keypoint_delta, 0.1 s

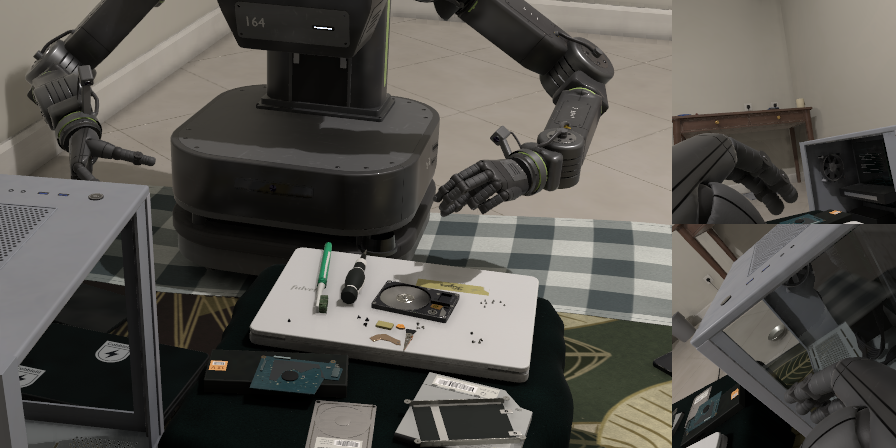R -270 555 1295, 90 26 -35, -42 27 -87, 81, tips 13 -10 103, 18 89 104, 3 89 105, -11 90 102, -24 88 86. L 162 566 1264, -80 55 -23, 22 63 75, 37, tips 13 -15 105, 20 -64 105, 5 -64 105, -8 -34 56, -18 -33 50. Camera 891, 1 43 90, 100 -2 0

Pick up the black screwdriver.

R500500500500500500500500500 L475487479526525521500520524t500500500i500500500m500500500r501500500l500500500
